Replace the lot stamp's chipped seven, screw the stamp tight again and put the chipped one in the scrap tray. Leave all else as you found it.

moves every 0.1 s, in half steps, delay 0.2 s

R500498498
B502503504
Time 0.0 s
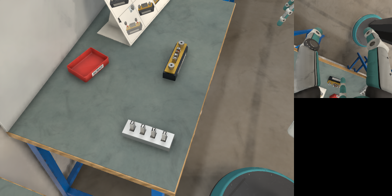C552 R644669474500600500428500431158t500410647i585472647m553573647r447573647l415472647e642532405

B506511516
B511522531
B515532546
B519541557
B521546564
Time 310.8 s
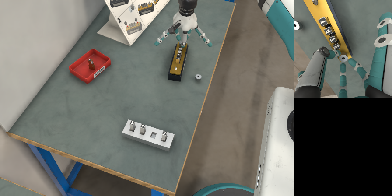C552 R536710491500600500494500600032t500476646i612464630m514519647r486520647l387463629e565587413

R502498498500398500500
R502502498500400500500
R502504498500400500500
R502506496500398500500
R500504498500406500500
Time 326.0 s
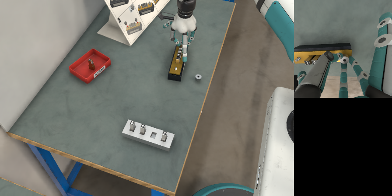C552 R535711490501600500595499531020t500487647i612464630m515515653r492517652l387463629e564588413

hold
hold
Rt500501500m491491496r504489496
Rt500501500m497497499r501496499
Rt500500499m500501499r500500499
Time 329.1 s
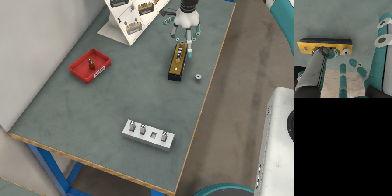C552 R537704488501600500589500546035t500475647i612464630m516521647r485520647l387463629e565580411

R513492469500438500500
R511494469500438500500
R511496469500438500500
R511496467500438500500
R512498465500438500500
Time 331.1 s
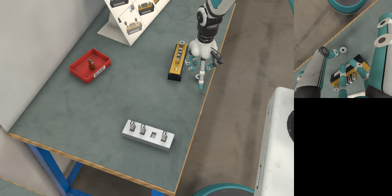C552 R551712452500600500408500538035t500475647i612464630m516521647r485520647l387463629e569562403

R502532498
R502522498
hold
hold
hold
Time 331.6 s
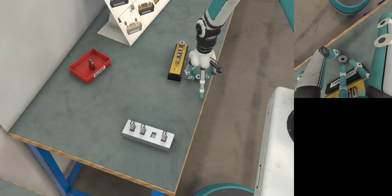C552 R551722451500600500406500535035t500475647i612464630m516521647r485520647l387463629e567569407

hold
R502498498500498500500t500504500m498498500r502498500
hold
Rm498498500r502498500
Rt500504500m498498500r502498500
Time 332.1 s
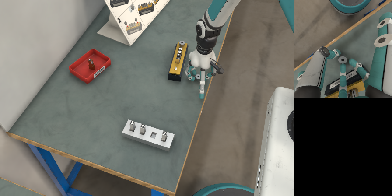C552 R551722451500600500406500534032t500477647i612464630m515520647r486520647l387463629e567569407

Rt500504500m498498500r502497500
Rt500505500m498498500
Rt500503500m498498500
Rt500503500m498498500r501497500
Rt500504499m498497500
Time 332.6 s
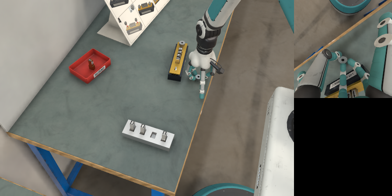C552 R551722451500600500406500534024t500482647i612464630m512517647r488517647l387463629e567569407

Rt500505498
R500500498t500506497m499497500
hold
Rt500505497m499497500
R500496498
R500492498
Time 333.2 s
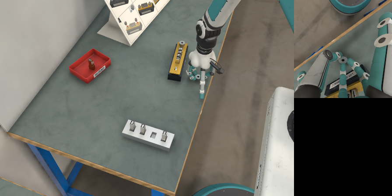C552 R551722451500600500406500534022t500484647i612464630m511516648r488517648l387463629e567569407

R502486498
R502478498
R500466498500490500500
R500456498500478500500
R498462498500470500500
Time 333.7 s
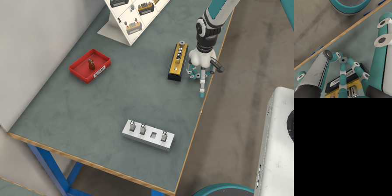C552 R551720451500600500406500534022t500485646i612464630m512516649r487517649l387463629e568567406

R496470498500466500500
R496474498500464500500
R496474498500464500500
R494474497500464500500
R494474497500464500500
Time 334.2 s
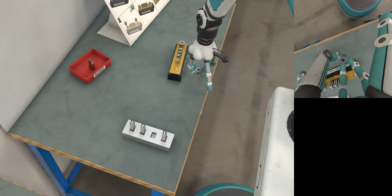C552 R550711451500600500400500506022t500485646i612464630m512516649r487517649l387463629e568561402

R492480499500464500500
R488486499500464502500
R486490501500464502500
R486494501500466500500
R484494502500466500500
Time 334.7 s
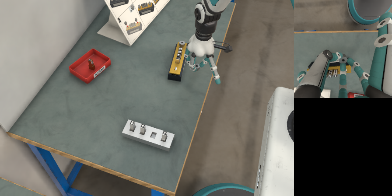C552 R548706451500600500404500472022t500485646i612464630m512516649r487517649l387463629e568557400

R482494502500464500500
R484494502500464500500
R484494502500464500500
R484494502500464500500
R484496502500464500500
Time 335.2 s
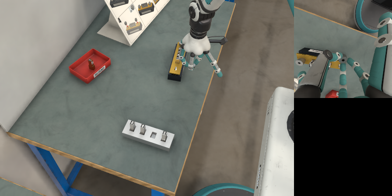C552 R543705452500600500419500441022t500485646i612464630m512516649r487517649l387463629e566558399

R484496500500464502500
R484494502500466502500
R484494502502466500500
R482494502502464500500
R482498502500464500500
